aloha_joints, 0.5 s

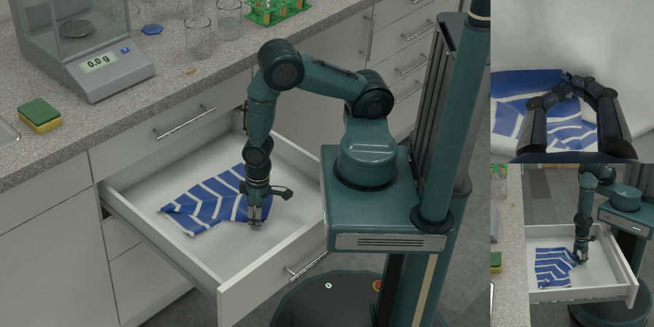R joints 93 -106 54 123 28 3 -95, 302 -79 627, 0 3 -100, 19 98 3, 0, tips 0 -5 119, 10 6 120, -10 6 121. Torso joints 551. Camera 307 1174 1853, 2 -77 -64, -100 -2 0
[1.631, -1.846, 0.950, 2.138, 0.489, 0.054, -1.650, 0.00, 0.000, -0.005, 0.119, 0.010, 0.006, 0.120, -0.010, 0.006, 0.121, 0.551]

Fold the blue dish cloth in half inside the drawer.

[1.601, -1.793, 0.907, 2.175, 0.442, 0.060, -1.671, 0.01, 0.000, 0.004, 0.115, 0.010, -0.003, 0.118, -0.010, -0.003, 0.118, 0.551]
